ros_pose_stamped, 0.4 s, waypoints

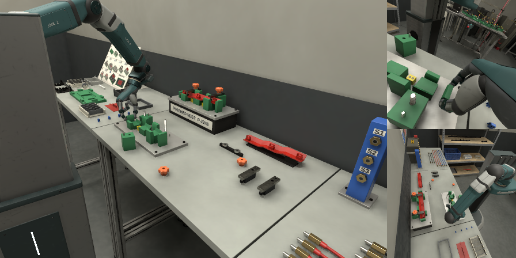R 237 -415 31, -34 -2 -94, -4 100 -1, 17, tips 16 25 124, 15 68 125, 6 45 63. Base. Camera -754 -66 445, 74 -52 -42, -56 -83 3
pose: {position: {x: 0.2374, y: -0.4151, z: 0.0313}, orientation: {x: 0.020, y: -0.985, z: 0.007, w: 0.174}}
gripper: {position: 0.0168}
thumb: {thumb_x: 0.0156, thumb_y: 0.0246, thumb_z: 0.1241}
index: {index_x: 0.0152, index_y: 0.0678, index_z: 0.1252}
middle: {middle_x: 0.0064, middle_y: 0.0449, middle_z: 0.0628}
base: {forward: 0.0000, left: 0.0000, turn_left: 0.000}

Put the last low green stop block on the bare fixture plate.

pose: {position: {x: 0.2377, y: -0.4149, z: 0.0288}, orientation: {x: 0.020, y: -0.985, z: 0.006, w: 0.173}}
gripper: {position: 0.0018}
thumb: {thumb_x: 0.0164, thumb_y: 0.0406, thumb_z: 0.1201}
index: {index_x: 0.0171, index_y: 0.0515, index_z: 0.1210}
middle: {middle_x: 0.0064, middle_y: 0.0445, middle_z: 0.0630}
